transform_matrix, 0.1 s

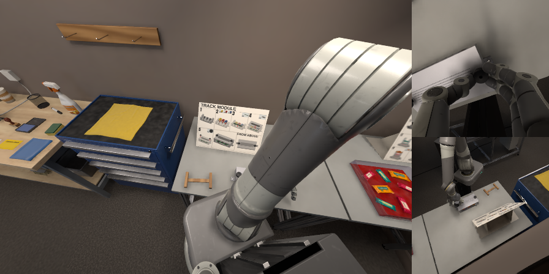R 146 -308 82, 0 1 -100, -82 -57 0, 17, tips 0 -21 175, 30 13 175, 0 19 177, -30 99 175. Base. Camera 12 132 788, 59 -21 -78, -34 -94 0
matrix: 0.566 -0.824 -0.003 0.146 -0.824 -0.566 0.007 -0.308 -0.008 -0.001 -1.000 0.082; gripper: 0.017; thumb: 0.000 -0.021 0.175; index: 0.030 0.013 0.175; middle: 0.000 0.019 0.177; ring: -0.030 0.099 0.175
base: 0.000 0.000 0.000

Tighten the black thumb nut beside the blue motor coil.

matrix: 0.242 -0.970 -0.005 0.149 -0.970 -0.242 0.001 -0.309 -0.002 0.005 -1.000 0.082; gripper: 0.002; thumb: 0.000 -0.002 0.167; index: 0.030 0.005 0.172; middle: 0.000 0.003 0.171
